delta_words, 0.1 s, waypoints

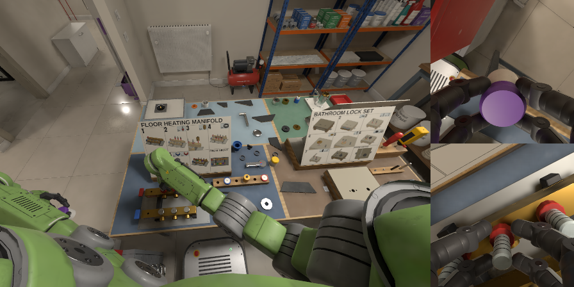R -194 740 273, 0 100 0, 94 0 -35, 17, tips 18 -17 147, 18 16 146, -18 16 147, -18 -16 146. L -579 644 138, 0 100 0, -60 0 80, 21, tips 18 19 145, 18 -18 145, -18 -17 145, -18 18 145. Base. Head -6 54. Camera 844, 0 81 58, 100 0 0

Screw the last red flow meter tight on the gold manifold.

R down 1 ccw 56 open 2t500501500i500501501m500500500r500499500 L right 0 tipaway 0 close 16t499484493i509525488m509523489r509475488 B500500500 E503499
